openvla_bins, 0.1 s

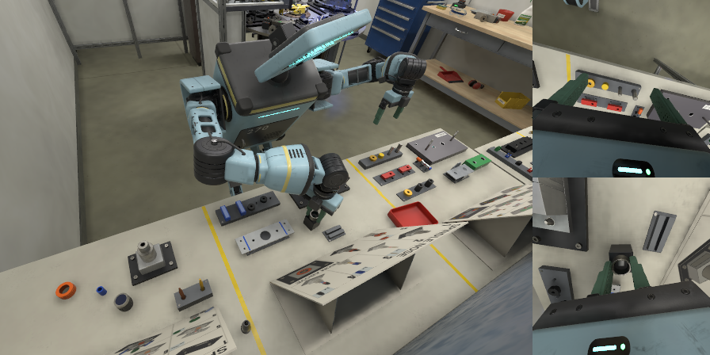R 157 122 831, -8 68 73, 76 52 -39, 30. L 502 -248 1067, -9 68 73, 87 -29 39, 110. Base. Camera 734, 8 -68 -73

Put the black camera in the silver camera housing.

129 123 123 129 129 129 0 128 128 128 128 128 128 255 128 128 128
